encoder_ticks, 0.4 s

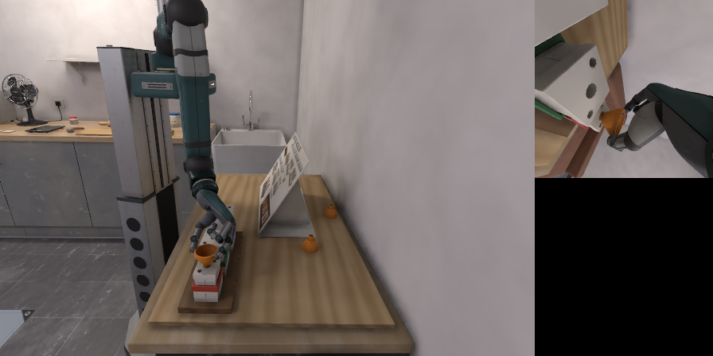R joints 53 80 101 -61 -67, 376 -462 145, -10 -79 -61, 99 -10 -3, 30, tips 14 15 124, 15 75 125, 6 45 62. Torso joints 985. Base. Camera 626 -952 528, -21 91 -36, 97 24 2
2652,2955,3202,1354,1287,30,14,15,124,15,75,125,6,45,62,985,0,0,2048

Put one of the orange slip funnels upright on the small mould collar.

2653,2968,3190,1352,1287,15,14,26,123,16,65,123,6,45,62,985,0,0,2048
